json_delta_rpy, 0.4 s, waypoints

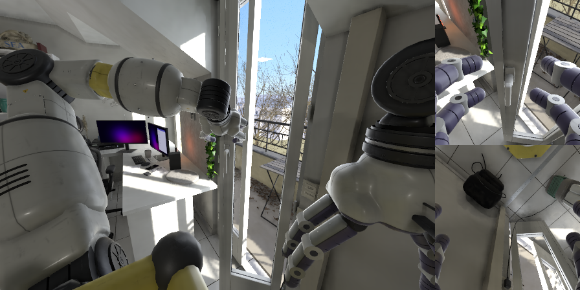R 449 128 1178, 0 0 -100, -66 76 0, 202, tips 29 -117 235, 29 116 235, -29 116 235, -29 -116 235. L 531 705 1338, 56 69 -46, 77 -63 -1, 90, tips 29 64 235, 29 -51 235, -29 -51 235, -29 52 235. Camera 118 79 1493, 50 83 -27, 86 -51 0

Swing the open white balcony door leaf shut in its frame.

{"right": {"position": {"x": 0.4, "y": 0.7, "z": -0.5}, "rotation": {"roll": 0.0, "pitch": 0.1, "yaw": 0.0}}, "left": {"position": {"x": 17.1, "y": 16.2, "z": 2.2}, "rotation": {"roll": 5.1, "pitch": -5.0, "yaw": 0.1}, "grip": 0.26, "thumb": {"thumb_x": 0.0, "thumb_y": -21.0, "thumb_z": 0.0}, "index": {"index_x": 0.0, "index_y": 19.3, "index_z": 0.0}, "middle": {"middle_x": 0.0, "middle_y": 19.3, "middle_z": 0.0}, "ring": {"ring_x": 0.0, "ring_y": -20.3, "ring_z": 0.0}}}
